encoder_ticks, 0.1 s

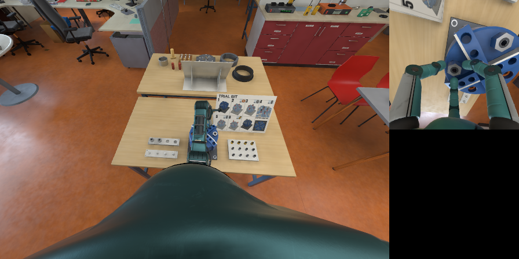R joints 11 28 80 -11 -69 -163, 585 -116 202, 0 -1 -100, -89 45 0, 39, tips 0 -28 152, 24 14 152, -24 14 152. Torso joints 797. Camera 99 -7 917, 52 -5 -85, -9 -100 0
2168,2363,2961,1919,1261,188,39,0,-28,152,24,14,152,-24,14,152,797

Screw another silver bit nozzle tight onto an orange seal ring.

2177,2363,2952,1953,1274,144,39,0,-28,152,24,14,152,-24,13,152,797
